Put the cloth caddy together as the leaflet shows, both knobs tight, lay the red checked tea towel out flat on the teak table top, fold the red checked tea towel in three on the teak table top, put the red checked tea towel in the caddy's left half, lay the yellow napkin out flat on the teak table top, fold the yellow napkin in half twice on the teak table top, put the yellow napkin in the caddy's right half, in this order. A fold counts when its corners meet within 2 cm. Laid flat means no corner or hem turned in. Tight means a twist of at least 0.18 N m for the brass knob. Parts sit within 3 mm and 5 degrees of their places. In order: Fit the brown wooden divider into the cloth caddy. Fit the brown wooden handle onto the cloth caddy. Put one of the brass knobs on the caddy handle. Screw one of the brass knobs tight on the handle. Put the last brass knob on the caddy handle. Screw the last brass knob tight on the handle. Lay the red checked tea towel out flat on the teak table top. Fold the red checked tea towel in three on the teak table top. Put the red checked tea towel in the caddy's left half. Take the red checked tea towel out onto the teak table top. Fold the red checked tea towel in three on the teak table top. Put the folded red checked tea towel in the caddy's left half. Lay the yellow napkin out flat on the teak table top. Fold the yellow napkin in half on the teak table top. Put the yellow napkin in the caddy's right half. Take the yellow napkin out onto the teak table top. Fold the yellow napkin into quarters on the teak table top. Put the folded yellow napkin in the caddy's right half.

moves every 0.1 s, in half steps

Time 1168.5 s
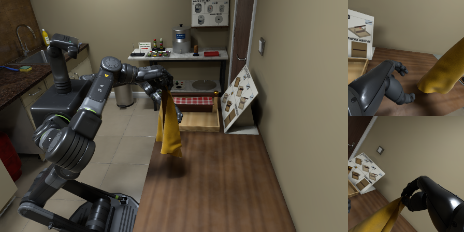C533 R487595457552584516581445523000t516544622i523555625m506554624r490543556l478542551e425595370 L487660496494560420400497506060t515491624i524416625m506416625r490460566l479461559e426643604

L498498499
L499498497
hold
hold
hold
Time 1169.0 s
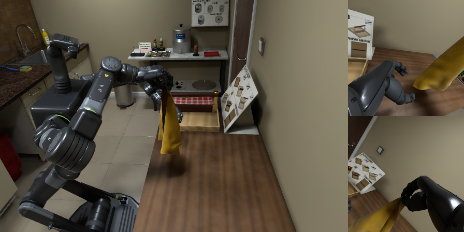C533 R487595457552584516581445523000t516544622i523555625m506554624r490543556l478542551e425595370 L487660496494560420400497506060t515491624i524416625m506416625r490460566l479461559e426643604

hold
hold
hold
hold
hold
